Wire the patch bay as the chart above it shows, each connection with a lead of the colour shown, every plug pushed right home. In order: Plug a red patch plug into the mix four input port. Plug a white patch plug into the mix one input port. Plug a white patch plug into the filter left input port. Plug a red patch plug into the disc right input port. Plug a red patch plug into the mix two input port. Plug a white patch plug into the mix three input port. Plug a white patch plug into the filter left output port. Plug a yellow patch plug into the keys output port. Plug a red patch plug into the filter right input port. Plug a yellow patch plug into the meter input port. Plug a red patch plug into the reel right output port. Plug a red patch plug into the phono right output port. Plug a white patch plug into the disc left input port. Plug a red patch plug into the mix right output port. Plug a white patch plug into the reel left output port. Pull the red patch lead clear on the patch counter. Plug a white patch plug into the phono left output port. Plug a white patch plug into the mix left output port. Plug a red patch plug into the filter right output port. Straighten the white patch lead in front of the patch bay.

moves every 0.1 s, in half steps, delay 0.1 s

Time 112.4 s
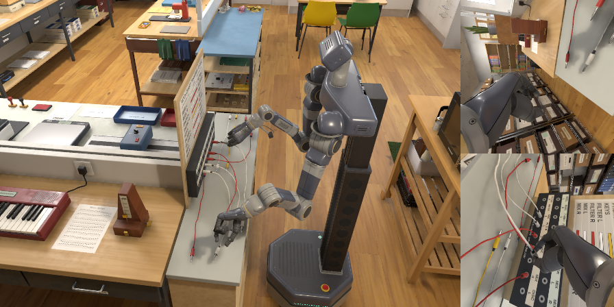C537 R499765623438571534452501412000t511537623i517559625m507545562r490543556l478542551e597776639 L491755460467571438588500453012t515473624i515433625m506457574r490460566l478461560e569769514

R480506549500464500500
R479516539498464500500
R482534516498470502500t504514496i501486495
R485546496500480502500t504509498i500491497
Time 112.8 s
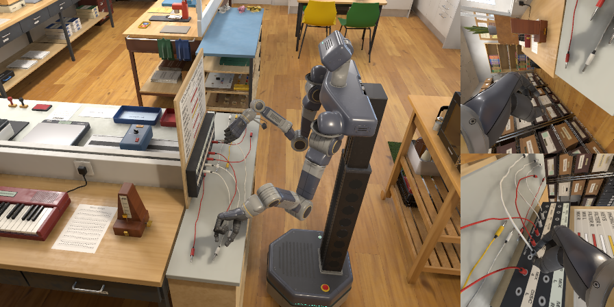C537 R493767632431571516477500403000t511537623i517559625m507545562r490543556l478542551e592775640 L490755460467571438588500453012t515473624i515433625m506457574r490460566l478461560e570769514

R490544487500488500500t504506499i500494498
R491532489500492500500
R493516495t502507498
R494504499
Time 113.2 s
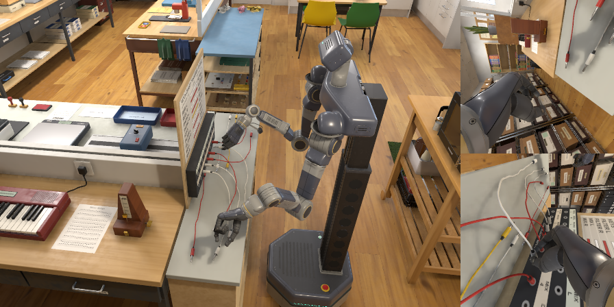C537 R490776629430571510486500401002t514535624i516559625m507545562r490543556l478542551e592775640 L491755460467571438588500453012t515473624i515433625m506457574r490460566l478461560e570769514

hold
R500498500
hold
Rt500507498
hold
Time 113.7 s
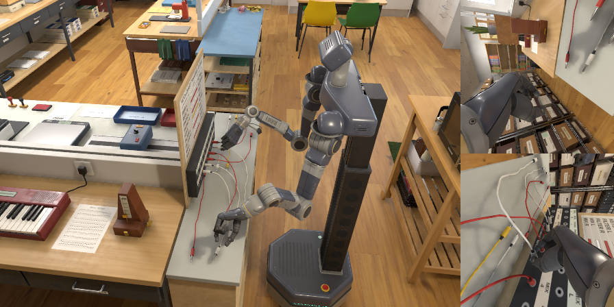C537 R489776629430571510486500401002t514535624i516559625m507545562r490543556l478542551e591775640 L491755460467571438588500453012t515473624i515433625m506457574r490460566l478461560e570769514

hold
R500498502500500498500
R496496500500496496500
R494494501
